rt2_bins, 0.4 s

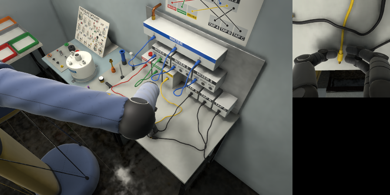R 596 -455 807, -11 -2 -99, 3 -100 2, 20, tips 0 -22 159, 15 21 160, -15 20 160. Base. Camera 254 -969 1961, 35 49 -80, 76 -64 -6

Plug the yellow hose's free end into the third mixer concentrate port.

0 127 129 127 130 127 115 221 128 128 128 128 128 128 128 128 128 128 128 128
